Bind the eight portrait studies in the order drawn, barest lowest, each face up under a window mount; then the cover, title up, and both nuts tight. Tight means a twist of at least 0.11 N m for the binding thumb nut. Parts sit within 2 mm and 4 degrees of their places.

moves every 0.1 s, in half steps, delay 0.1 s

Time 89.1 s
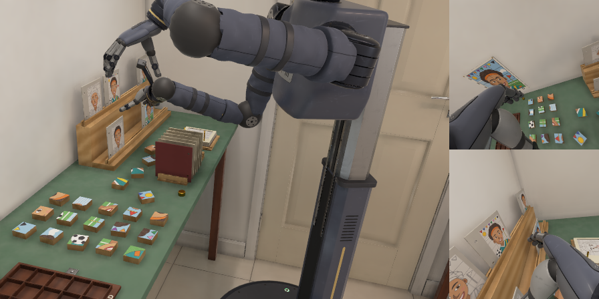C525 R425628595420556521525499597096t515475615i521619616m504620617r488620613l473613595e529627585 L449576507500600500599500515096t515512623i521394624m504394625r487393622l472396602e490534431

R454480460508498532500e470490501
R454480462506500532500e469492484
R454480460506500532500e467494476
R454480460506500532500e467492476
R462484466507500528500
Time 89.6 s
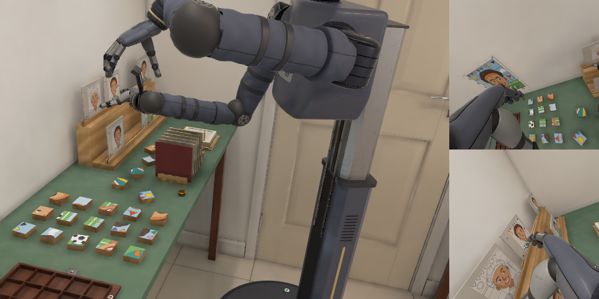C525 R412621584407528524525500597096t515475615i521619616m504620617r488620613l473613595e520624581 L448576507500600500599500515096t515512623i521394624m504394625r487393622l472396602e490534431

R471486475505500520500
R485492485502500510500
R494498496500500504500
hold
hold
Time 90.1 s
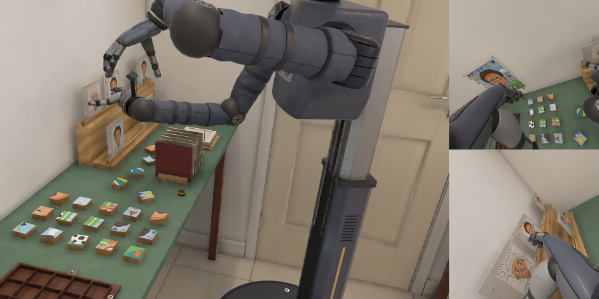C525 R408619581405517525525501597096t515475615i521619616m504620617r488620613l473613595e517623578 L448576507500600500599500515096t515512623i521394624m504394625r487393622l472396602e490534431

R486504505
R470508509502498498500
R464510508
R468508508
R474506507
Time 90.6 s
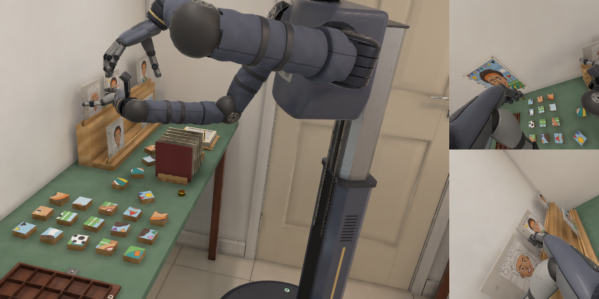C525 R400621583405518524524500597096t515475615i521619616m504620617r488620613l473613595e512621578 L448576507500600500599500515096t515512623i521394624m504394625r487393622l472396602e490534431

R480502503
R490502502
hold
hold
Rt500502501i500495503m500496503r500496503l499492506
Rt500505503i500495504m500495504l500488508
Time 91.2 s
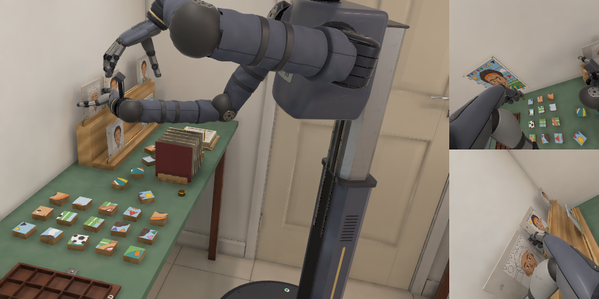C525 R398622583405518524524500597096t515475615i521619616m504619617r488620613l472613596e510620577 L448576507500600500599500515096t515512623i521394624m504394625r487393622l472396602e490534431

Ri500495504m500495504r499495503l500490507
Rt500502502i500499500m500494503r499495503l500495503
Rt500498499i500499499m500494503r500495503l499495502
Rm500494503r500496503l500496502
Rt500504501i500496502m500500499r501500500l500506497
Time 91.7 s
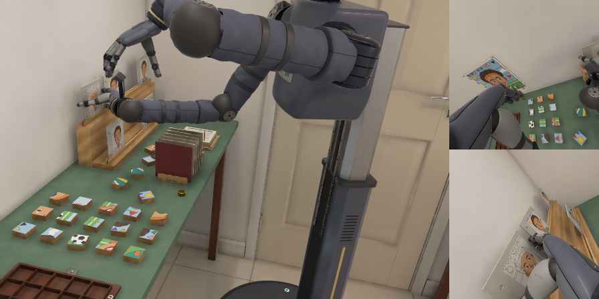C525 R398622583405518524524500597096t515476617i521615618m504612623r487613618l472597606e510620577 L449576507500600500599500515096t515512623i521394624m504394625r487393622l472396602e490534431

Rt500510504i500494504m500500499r500499500
Rt500513505i500492504m500499499r500498501
Rm500497501r500498501
Rt500507502i500490504m500496501r500497501
R502496502500502502500m500495501r500495501
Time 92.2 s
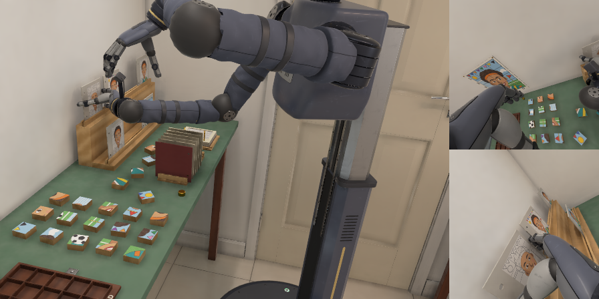C525 R398622583405518524524499597096t515481619i521616619m504613622r487614618l472604602e510620577 L449576507500600500599500515096t515512623i521394624m504394625r487393622l472396602e490534431

R504494500502502504500
R506486498502500504500r500497501
R506474498
R508466498
R514468497
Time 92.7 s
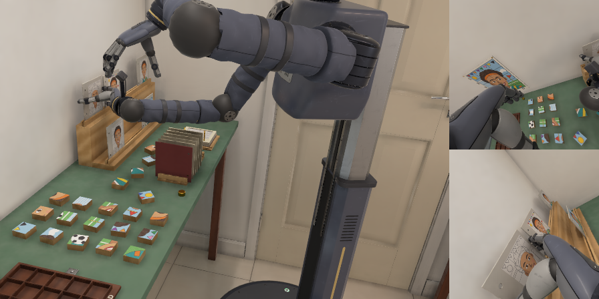C525 R399617583404515524524499597096t516481619i521616619m504612622r487614618l472604602e510620578 L448576507500600500599500515096t515512623i521394624m504394625r487393622l472396602e490534431

R530476499498502496500t497506502
R546486508496502490500e531514518
R559498519495500482500e541516526
R563514531495500474500
R564524537494500468500
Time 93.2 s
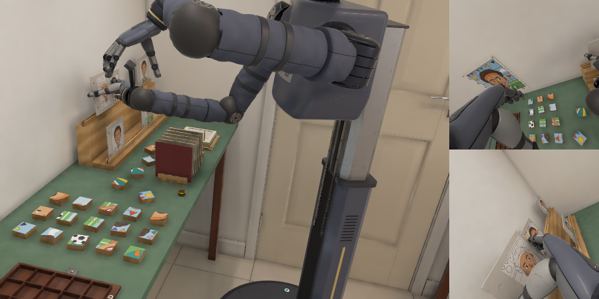C525 R410614585406526524525500597096t515480619i521615619m504612622r487614618l472604602e519624582 L448576507500600500599500515096t515512623i521394624m504394625r487393622l472396602e490534431

R562528541492500466500
R562530541492500466500e541508528
R562530541492500466500e537506530
R562530543494502466500e535504528
R562530543494502466500e533502526
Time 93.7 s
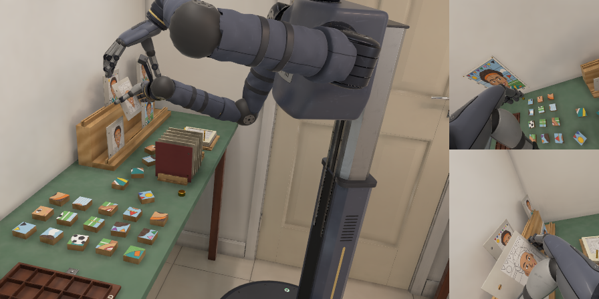C525 R428623596420556520524499597096t515480619i521615619m504612622r487614618l472604602e531626590 L448576507500600500599500515096t515512623i521394624m504394625r487393622l472396602e490534431

R560528543492500464500
R560530541492500464500
R560530541492500466500
R560530543492500466500e527494527
R560530543494502464500e525492529
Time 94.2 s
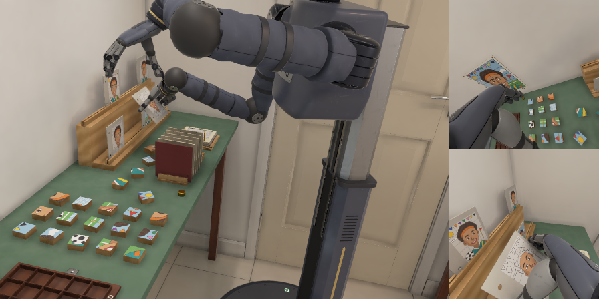C525 R446633608443581515523498597096t515480619i521615619m504612622r487614618l472604602e540626597 L448576507500600500599500515096t515512623i521394624m504394625r487393622l472396602e490534431

R560532543494502464500e523492527
R560532541492500466500e525494525
R560532541492500466500e523494525
R560532543492500464500e521492525
R560532543492500464500e521490525
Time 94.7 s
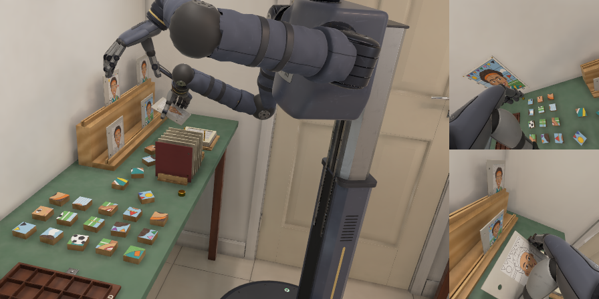C525 R463642619473596509523498597096t515480619i521615619m504612622r487614618l472604602e546624604 L448576507500600500599500515096t515512623i521394624m504394625r487393622l472396602e490534431

R558532543494500466500e521490521
R558534543494500466500e518502493
R556534541494502466500e513512473
R552536535494502468500t499506501i499492503m501495501e511510475
R539532526495500476500e511504488
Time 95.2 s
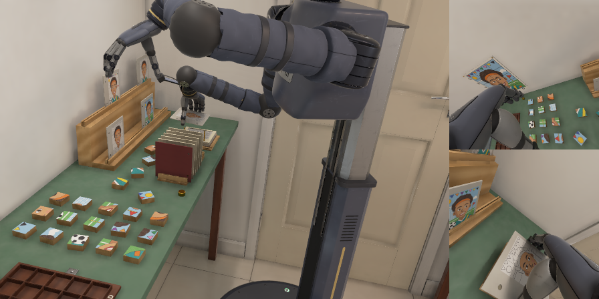C525 R480652630505600502523497597096t515480619i521615619m504612622r487614618l472604602e551624602 L449576507500600500599500515096t515512623i521394624m504394625r487393622l472396602e490534431

R523528515497500486500e508502496
R512520509
hold
hold
hold
